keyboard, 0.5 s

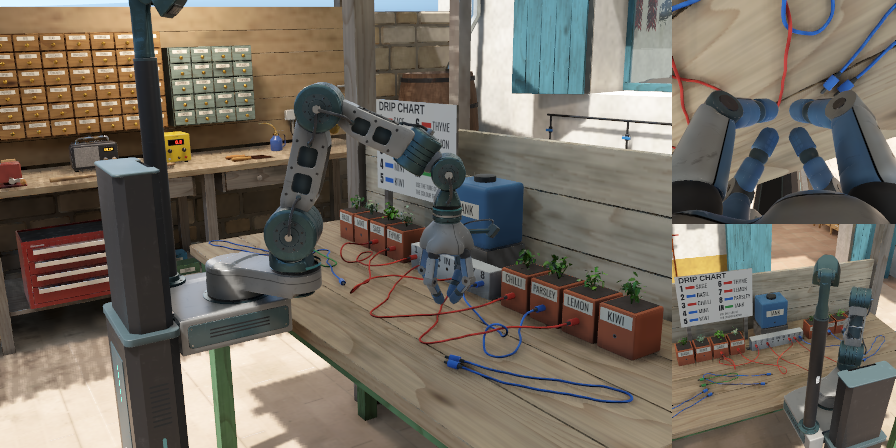R 215 502 1370, -1 100 0, -69 0 -73, 23, tips 0 -21 158, 21 0 158, 0 21 158, -21 0 157. Base. Camera 1466, -1 24 97, 100 3 0

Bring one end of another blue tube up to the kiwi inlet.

> a1 r2 s72 e35 l1 x1
